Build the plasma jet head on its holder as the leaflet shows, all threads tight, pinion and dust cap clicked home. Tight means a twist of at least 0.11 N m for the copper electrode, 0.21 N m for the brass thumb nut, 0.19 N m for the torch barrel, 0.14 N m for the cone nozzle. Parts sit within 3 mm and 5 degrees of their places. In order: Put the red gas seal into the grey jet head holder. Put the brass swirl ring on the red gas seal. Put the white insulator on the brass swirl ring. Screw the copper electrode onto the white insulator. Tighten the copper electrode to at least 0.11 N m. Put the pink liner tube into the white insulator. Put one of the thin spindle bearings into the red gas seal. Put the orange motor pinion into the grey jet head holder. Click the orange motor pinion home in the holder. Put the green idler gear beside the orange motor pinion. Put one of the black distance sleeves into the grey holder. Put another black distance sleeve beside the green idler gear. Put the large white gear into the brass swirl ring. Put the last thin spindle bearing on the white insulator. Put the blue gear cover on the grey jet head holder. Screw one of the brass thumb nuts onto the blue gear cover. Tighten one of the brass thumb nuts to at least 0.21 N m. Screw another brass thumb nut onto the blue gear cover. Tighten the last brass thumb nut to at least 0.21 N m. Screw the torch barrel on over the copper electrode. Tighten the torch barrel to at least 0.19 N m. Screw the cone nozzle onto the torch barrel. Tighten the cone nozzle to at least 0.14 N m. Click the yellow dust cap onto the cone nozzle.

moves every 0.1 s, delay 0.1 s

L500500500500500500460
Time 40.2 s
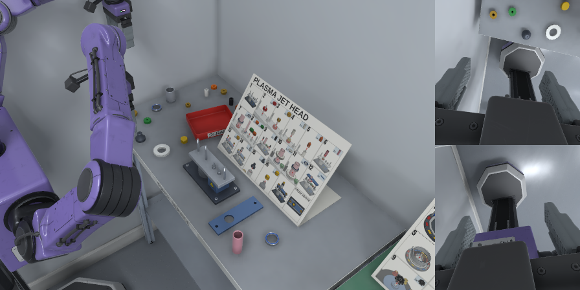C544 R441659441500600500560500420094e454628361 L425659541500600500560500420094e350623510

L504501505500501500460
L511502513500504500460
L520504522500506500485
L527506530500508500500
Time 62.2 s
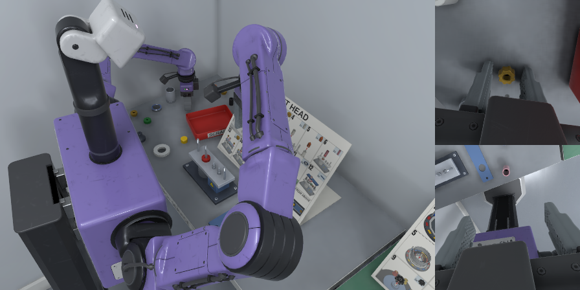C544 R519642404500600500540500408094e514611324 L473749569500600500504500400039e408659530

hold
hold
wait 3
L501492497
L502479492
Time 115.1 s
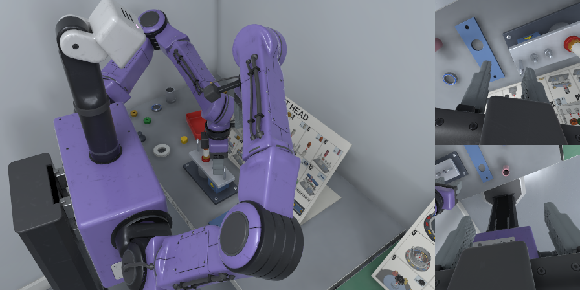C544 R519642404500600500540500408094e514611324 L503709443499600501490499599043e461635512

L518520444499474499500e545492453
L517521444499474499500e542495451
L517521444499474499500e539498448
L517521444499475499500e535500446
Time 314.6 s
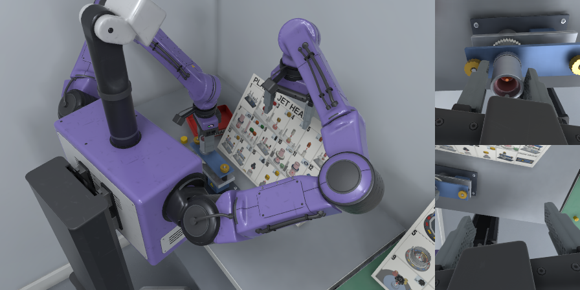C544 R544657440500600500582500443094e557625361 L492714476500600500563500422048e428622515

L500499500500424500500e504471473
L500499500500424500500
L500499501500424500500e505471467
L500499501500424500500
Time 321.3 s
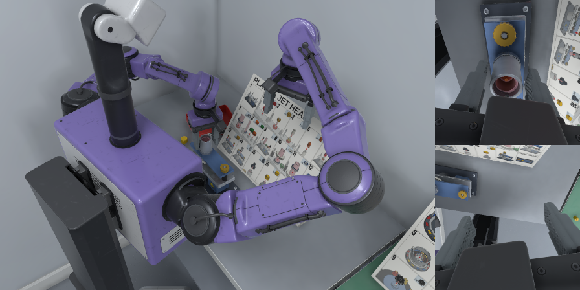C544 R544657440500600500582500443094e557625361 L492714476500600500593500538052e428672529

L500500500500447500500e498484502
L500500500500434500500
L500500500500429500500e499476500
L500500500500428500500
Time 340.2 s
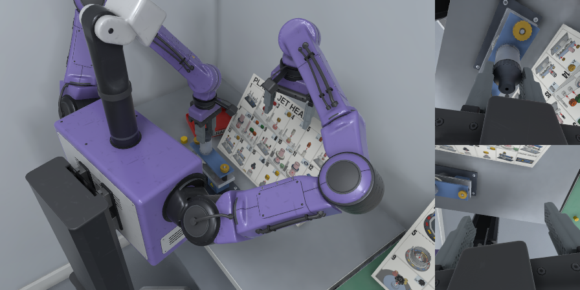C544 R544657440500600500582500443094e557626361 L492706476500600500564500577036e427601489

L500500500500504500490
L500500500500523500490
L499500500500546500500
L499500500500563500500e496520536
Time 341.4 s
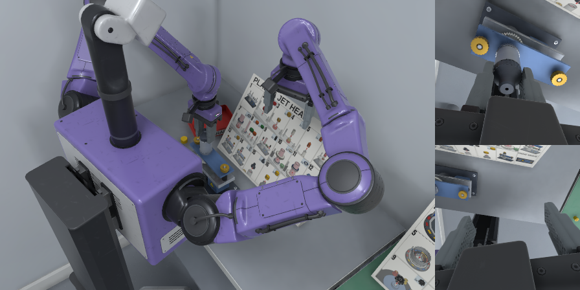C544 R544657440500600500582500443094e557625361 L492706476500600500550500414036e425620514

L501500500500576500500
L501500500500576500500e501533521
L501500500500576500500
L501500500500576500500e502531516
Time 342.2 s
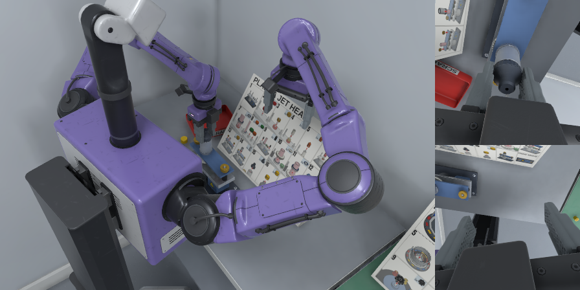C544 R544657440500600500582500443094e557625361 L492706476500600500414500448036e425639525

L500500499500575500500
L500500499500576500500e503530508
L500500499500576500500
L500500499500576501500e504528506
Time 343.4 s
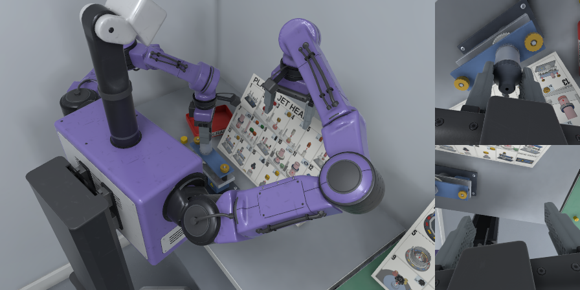C544 R545657440500600500582500443094e557626361 L493706476500600500536500593036e429666529

L499500500500572500500
L499500500500553500500
hold
L500500501500513500500
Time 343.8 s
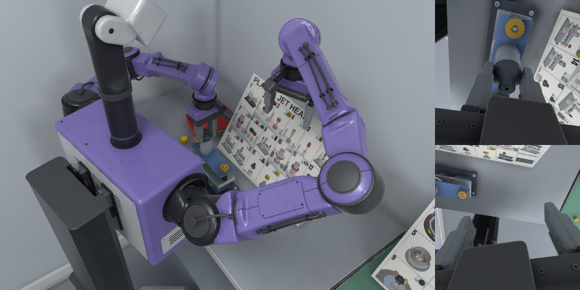C544 R544657440500600500582500443094e557626361 L492706476500600500584500554036e430673529

hold
hold
hold
L500500501500500500512
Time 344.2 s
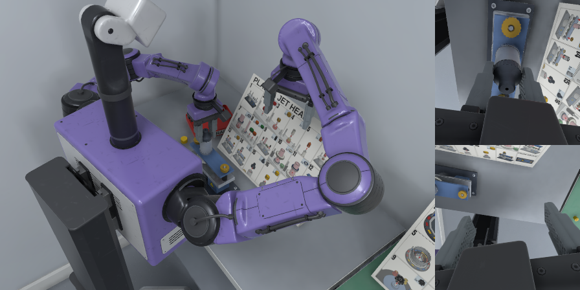C544 R544657440500600500582500443094e557626361 L492706476500600500587500550036e430674528

hold
hold
hold
L499499499500496500500
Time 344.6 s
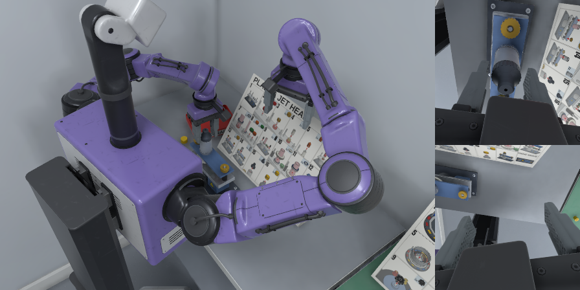C544 R544657441500600500582500443094e557626361 L492707476500600500587500550048e430674528

L499499499500478500500e500492500
L499500500500456500500
L500500500500439500500e497477502
L500500500500431500500
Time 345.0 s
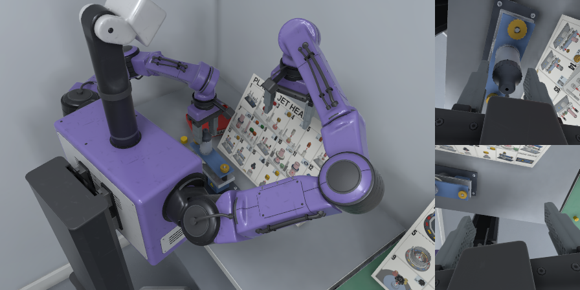C544 R544657440500600500582500443094e557625361 L492707476500600500563500578048e429669529

L500499500500428500500e495474502
L500499500500427500500
L500499500500427500500
L500500500500427500500e497472498
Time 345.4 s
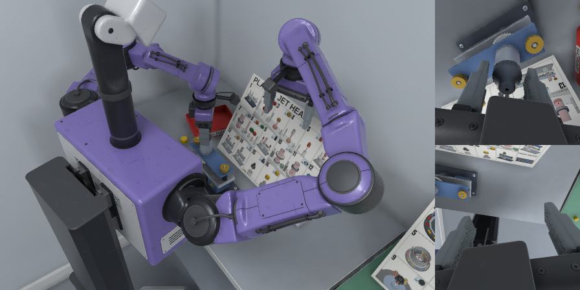C544 R544657440500600500582500443094e557626361 L492706476500600500489500599048e428661529

L500500500500426500500
L500500500500426500500e496473497
L500499500500426500500e497474496
L500499500500427500500
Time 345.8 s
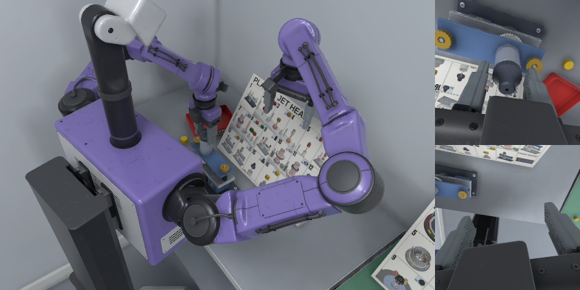C544 R544657440500600500582500443094e557625361 L492707476500600500421500561048e427652529

L500499500500427500500e496474495
L500500500501427500500
L500500500500427500500e498474492
L500500500500426500500
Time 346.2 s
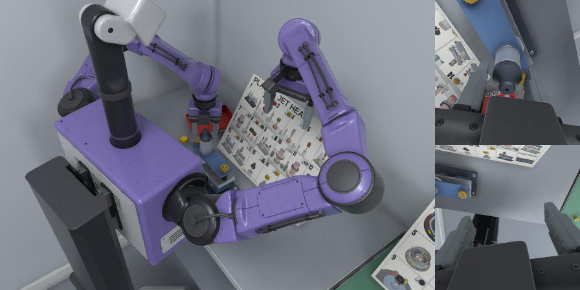C544 R544657440500600500582500443094e557625361 L492707476500600500401500486048e426643527

L500499500500426500500e497474491
L500499500500426500500
L500499500500427500500e499474488
L500499500500427500500
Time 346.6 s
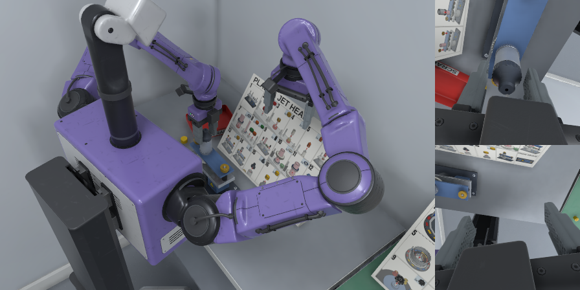C544 R544657440500600500582500443094e557625361 L492706476500600500442500419048e425634523

L500499500500427500500e499473486
L500500500500426500500
L500500500500426500500e499472482
L500500500500426500500
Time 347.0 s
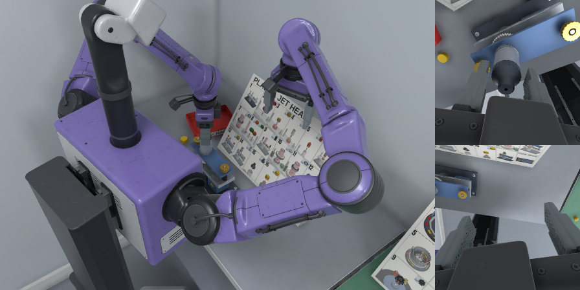C544 R544657440500600500582500443094e557625361 L492707476500600500518500402048e425625518

L500499500500427500500e499471478
L500499500500427500500
L500499500500427500500e500471474
L500500500500427500500
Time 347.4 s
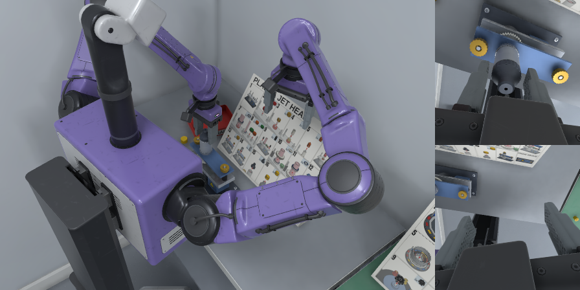C544 R544657440500600500582500443094e557625361 L492706476500600500583500444048e425616511

L500500501500427500500e502472468
L500499501501427500500e502472465
L500499500501426500500
L500499500500426500500e504474460
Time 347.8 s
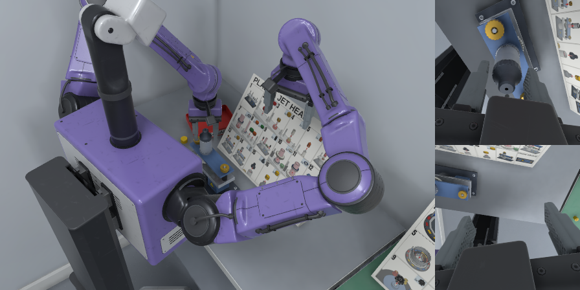C544 R544657440500600500582500443094e557626361 L492706476499600500598501521048e426607500

L500500500500427500500e506473451
L500500500500431500500e508473439
L500500501501449500500
L501499501501470499500
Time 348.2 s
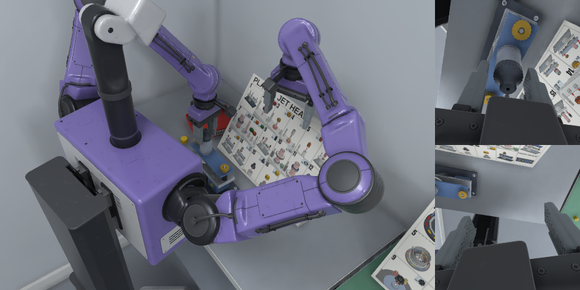C544 R544657440500600500582500443094e557625361 L492707476499600500557501582048e428599483

hold
hold
hold
hold
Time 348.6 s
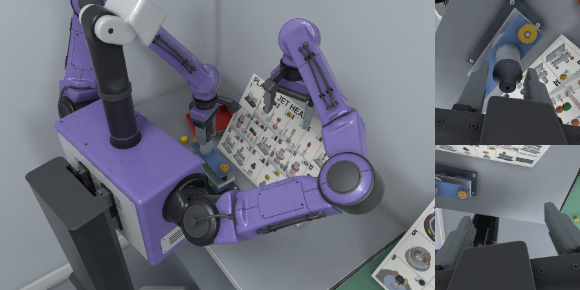C544 R544657441500600500582500443094e557626361 L492706476500600500548500588048e428597480

L500500500500500500460
L500500499500500500460
L500500499500500500461
hold
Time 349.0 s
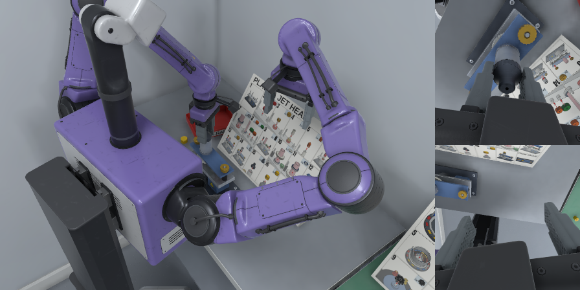C544 R544657440500600500582500443094e557626361 L492706476500600500548500588037e428597480

L500500500500504500500
L500500500500522500500
L500500500500544500500
L500500500500560500500e495513538
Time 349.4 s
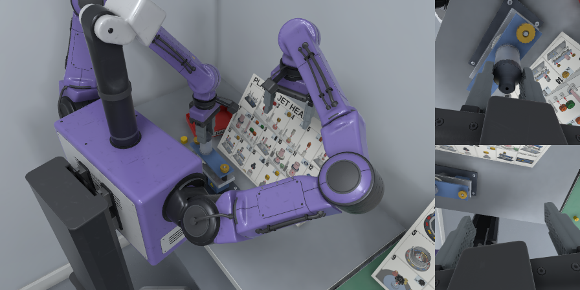C544 R544657440500600500582500443094e557626361 L492706476500600500563500578037e428598483

L500500500500568500500
L500500500499571500500e494522545
L500500500499572500500
L500500500499572500500e495528543
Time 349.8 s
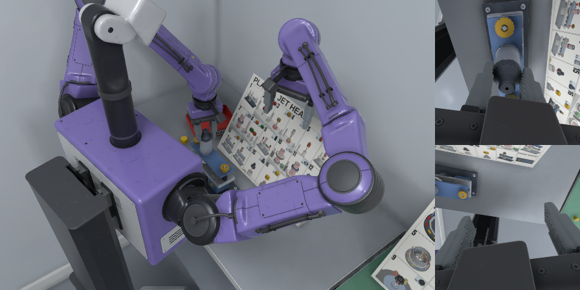C544 R544657440500600500582500443094e557626361 L492706476500600500599500513037e426604496

L500500500500572500500
L500500500500572500500e497531539
L500500500500573500500
L500500500500572501500e499532533
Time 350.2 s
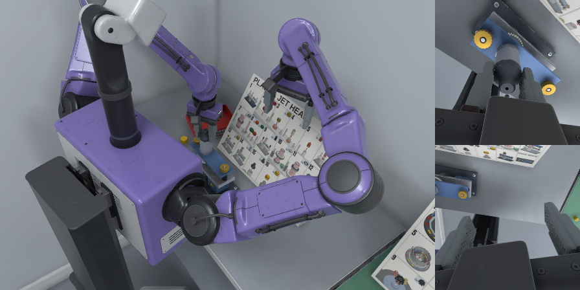C544 R544657440500600500582500443094e557626361 L492706476500600500579500438037e425613508

L500500500500572501500
L500500500500572501500e500532527
L500500500500572501500
L501500500500573500500
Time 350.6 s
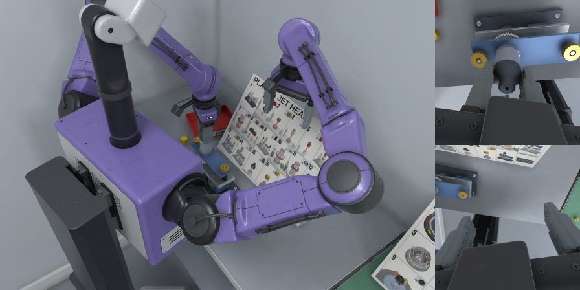C544 R544657441500600500582500443094e557626361 L492706476500600500512500401037e424623517

L501500500500573500500e502530519
L501500500500573500500
L501500500500572500500e502530516
L500500500500572500500
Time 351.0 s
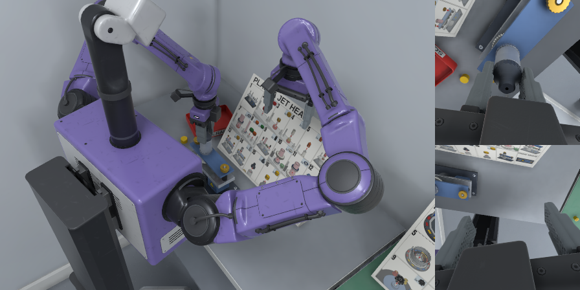C544 R544657441500600500582500443094e557625361 L492706476500600500437500422037e425632522

L500500499500572500500e502529513
L500500499500572500500
L500500499500573500500e503529510
L500500499499573500500
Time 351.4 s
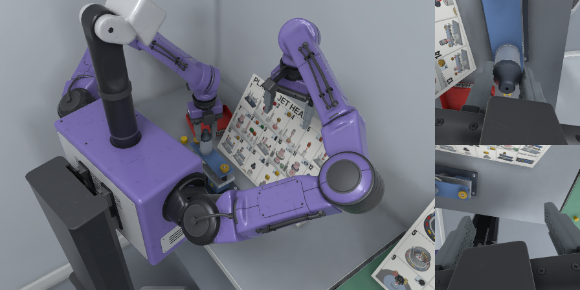C544 R544657441500600500582500443094e557625361 L492706476500600500400500500037e426640526

L500500499499573500500e503529508
L500500499499572500500
L500500499500572500500e504528506
L500500499500572500500
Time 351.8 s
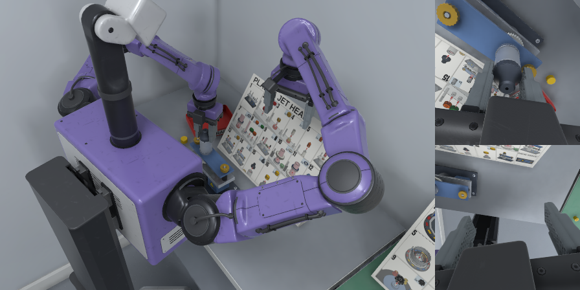C544 R544657441500600500582500443094e557625361 L492706476500600500430500571037e426649528

L500500499500573500500e504528504
L499500500500573500500
L499500500500573500500e504529502
L499500500500573501500
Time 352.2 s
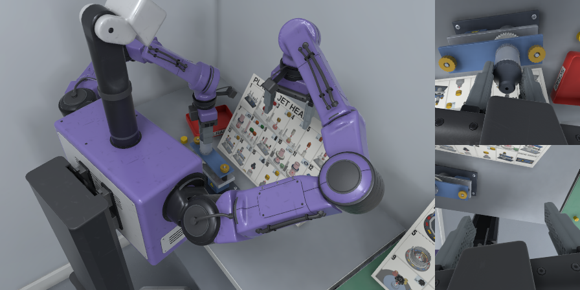C544 R545657440500600500582500443094e557626361 L492706476500600500491500600037e427657529

L499500500500573501500e507529500
L499500500500573500500
L500500500499572500500
L500500500499557500500
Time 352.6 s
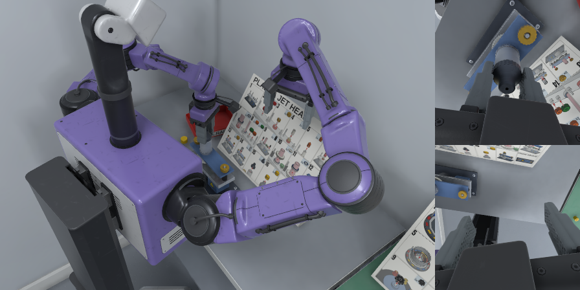C544 R544657440500600500582500443094e557625361 L492706476500600500563500578037e429666529

L500500500500541500500
L500500500500523500500
hold
L500500500500505500500
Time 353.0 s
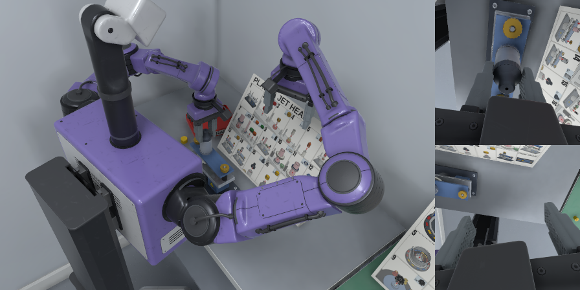C544 R544657440500600500582500443094e557625361 L492706476500600500585500552037e429669529

hold
hold
hold
L500500500500502500512
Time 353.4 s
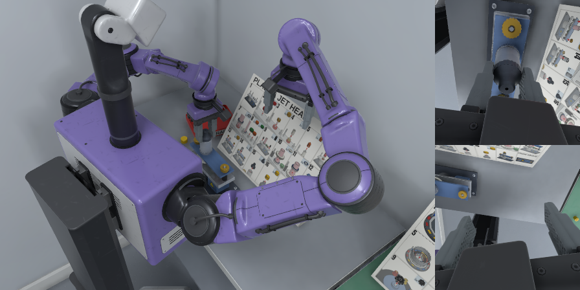C544 R544657440500600500582500443094e557625361 L492706476500600500586500551036e429669529

Le500504500
hold
hold
L500500500500497500500
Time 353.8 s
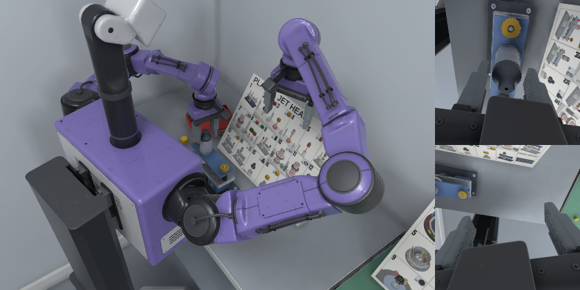C544 R544657440500600500582500443094e557625361 L492706476500600500587500550049e430670529

L500500500500479500500
L500500500500459500500e498484501
L500500500500444500500
L500500500500436500500e496477501
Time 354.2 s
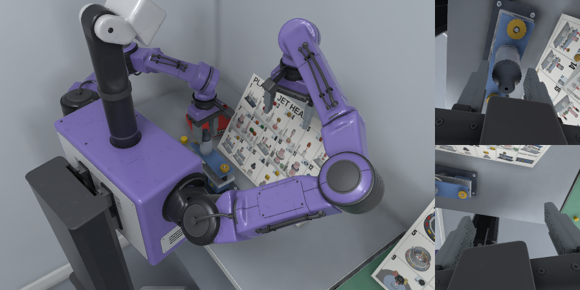C544 R544657440500600500582500443094e557626361 L492707476500600500558500581049e429666529

L500500500500433500500
L500499500500432500500
L500499500500432500500e496475499
L500499500500432500500
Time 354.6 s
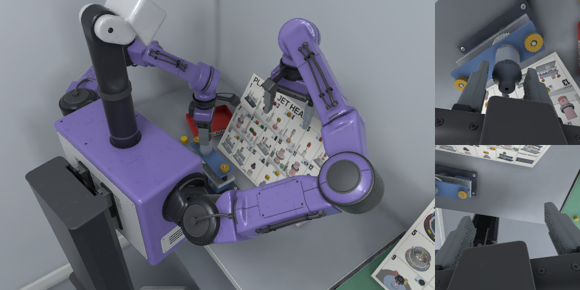C544 R544657440500600500582500443094e557625361 L492706476500600500498500600049e428658529

L500500500500432500500
L500500500500432500500e496476497
L500500500500432500500
L500499500500432500500e498477495
